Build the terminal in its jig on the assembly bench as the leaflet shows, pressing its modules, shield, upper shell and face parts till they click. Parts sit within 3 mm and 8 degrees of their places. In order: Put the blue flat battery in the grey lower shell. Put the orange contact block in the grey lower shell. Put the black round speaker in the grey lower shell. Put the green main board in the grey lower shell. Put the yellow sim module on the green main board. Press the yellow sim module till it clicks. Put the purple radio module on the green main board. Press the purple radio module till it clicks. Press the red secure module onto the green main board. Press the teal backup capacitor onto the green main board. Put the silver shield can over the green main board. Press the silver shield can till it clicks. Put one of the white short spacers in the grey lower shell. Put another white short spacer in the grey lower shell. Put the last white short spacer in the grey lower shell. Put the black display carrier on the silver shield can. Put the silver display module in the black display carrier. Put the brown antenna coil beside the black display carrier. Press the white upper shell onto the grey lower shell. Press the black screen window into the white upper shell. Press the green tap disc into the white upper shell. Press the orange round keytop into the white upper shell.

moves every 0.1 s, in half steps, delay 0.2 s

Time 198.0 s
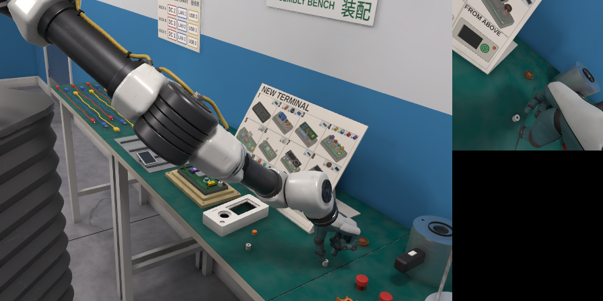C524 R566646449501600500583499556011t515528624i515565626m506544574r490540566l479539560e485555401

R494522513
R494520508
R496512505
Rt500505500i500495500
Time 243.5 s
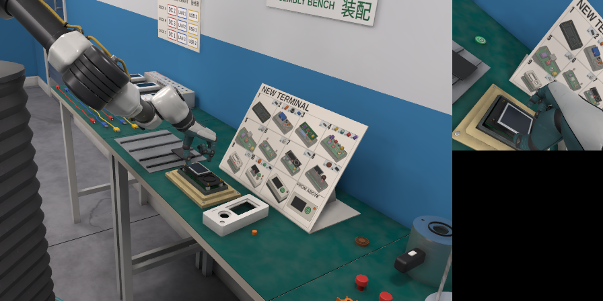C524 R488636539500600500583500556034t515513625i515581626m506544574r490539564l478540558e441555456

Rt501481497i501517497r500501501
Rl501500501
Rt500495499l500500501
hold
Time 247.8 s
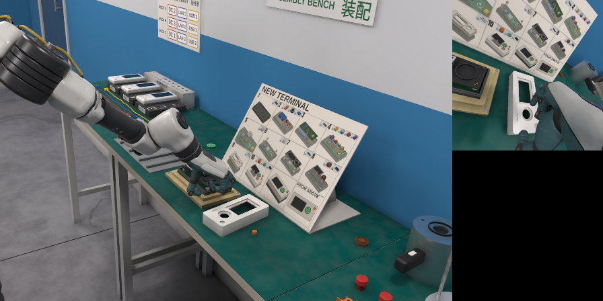C524 R498637490500600500597500524029t516516607i516577609m506544574r490540566l478540559e418548441

B500499500
B500496500
B501491500
B501485501
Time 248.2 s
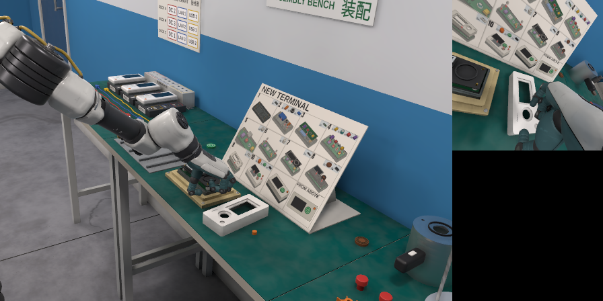C524 R498637490500600500597500524028t516517606i516576608m506544574r490540566l478540559e418549441

B502480501
B502475501
B503471501
B503467501
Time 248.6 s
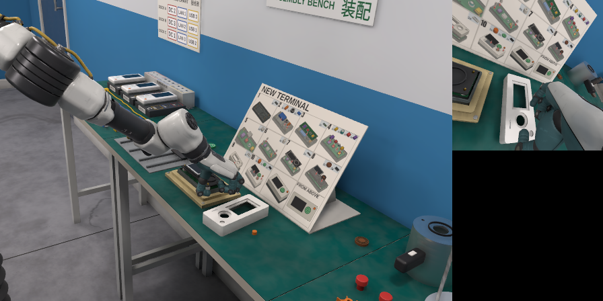C524 R505637489500600500597500525028t516517606i516576608m506544574r490540566l478540559e423549440

B503463501
B503460501
B504458501
B504455501
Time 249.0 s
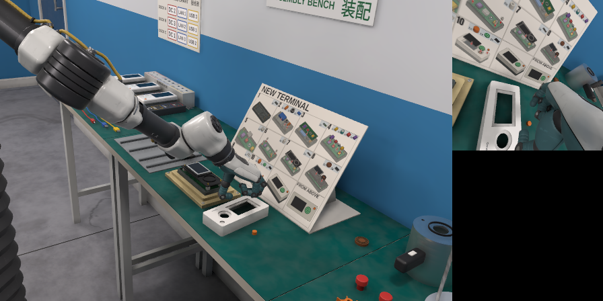C524 R520637487500600500597500525028t516517606i516576608m506544574r490540566l478540559e437549438

B504453502
B504452502
B504452502
B504451501
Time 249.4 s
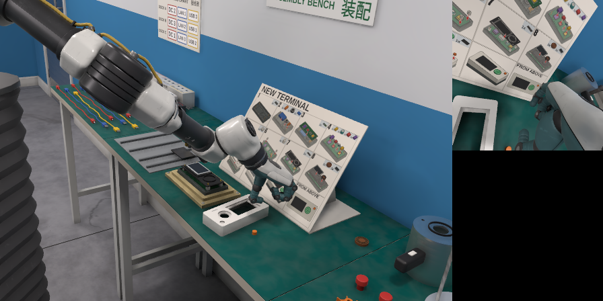C524 R539638484500600500597500525028t516517606i516576608m506544574r490540566l478540559e456549435

B504452501
B504453502
B504454502
B504456501
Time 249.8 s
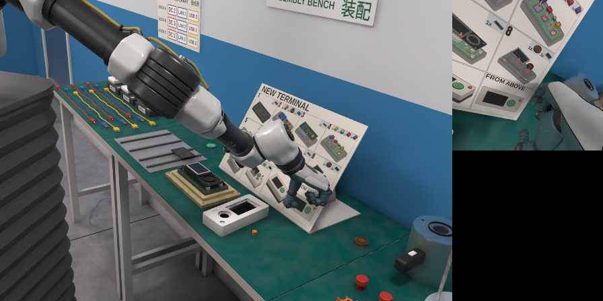C524 R559638481500600500597500526028t516517606i516576608m506544574r490540566l478540559e476549431

B504459501
B504461501
B503465501
B502469501
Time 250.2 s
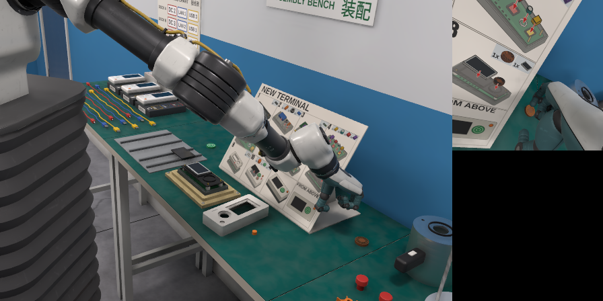C524 R578638479500600500597500526028t516517606i516576608m506544574r490540566l478540559e495549428

B502473501
B502478501
B502482501
B501488501
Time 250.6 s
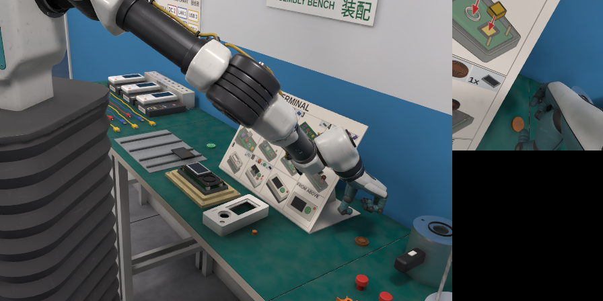C524 R590638477500600500596500526028t516517606i516576608m506544574r490540566l478540559e509549426

B501493500
hold
hold
hold
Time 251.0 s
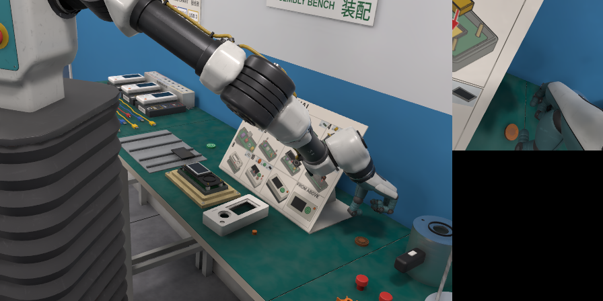C524 R595638477500600500596500527028t516517606i516576608m506544574r490540566l478540559e515549425

hold
hold
R494512493
R490528484500502500500
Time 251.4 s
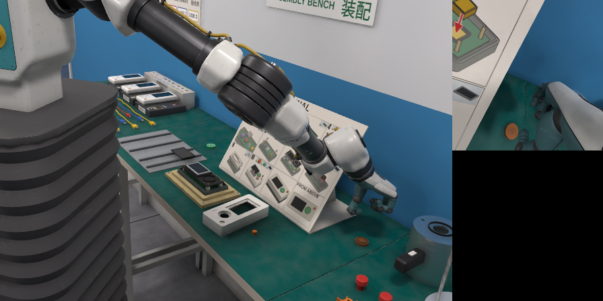C524 R594637477500600500596500527028t516517606i516576608m506544574r490540566l478540559e515549426

R489542482
R491546487500502500500
R492544494
R494536499
